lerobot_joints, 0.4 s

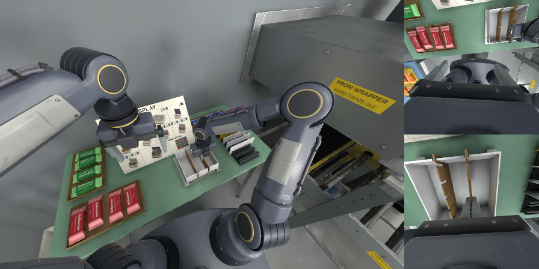R joints 7 30 30 115 -44 54 40, 399 -124 939, 4 0 -100, 19 -98 0, 2. L joints -37 5 8 92 -15 97 45, 300 81 1211, 0 0 -100, 0 -100 0, 110. Torso joints 522. Base. Camera 48 -21 1533, 63 -18 -75, -27 -96 0
{"right_j1.pos": 7.0, "right_j2.pos": 29.6, "right_j3.pos": 30.3, "right_j4.pos": 115.1, "right_j5.pos": -43.8, "right_j6.pos": 53.5, "right_j7.pos": 40.4, "right_grip.pos": 2, "left_j1.pos": -37.4, "left_j2.pos": 4.5, "left_j3.pos": 8.0, "left_j4.pos": 92.5, "left_j5.pos": -14.7, "left_j6.pos": 97.4, "left_j7.pos": 45.4, "left_grip.pos": 100, "t1.pos": 521.9, "forward.pos": 0.0, "left.pos": 0.0, "turn_left.pos": 0.0}

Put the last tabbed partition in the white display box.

{"right_j1.pos": 6.7, "right_j2.pos": 30.3, "right_j3.pos": 29.7, "right_j4.pos": 115.4, "right_j5.pos": -44.6, "right_j6.pos": 52.7, "right_j7.pos": 41.2, "right_grip.pos": 0, "left_j1.pos": -37.4, "left_j2.pos": 4.5, "left_j3.pos": 8.0, "left_j4.pos": 92.5, "left_j5.pos": -14.7, "left_j6.pos": 97.4, "left_j7.pos": 45.4, "left_grip.pos": 100, "t1.pos": 521.9, "forward.pos": -0.1, "left.pos": 0.0, "turn_left.pos": 0.0}
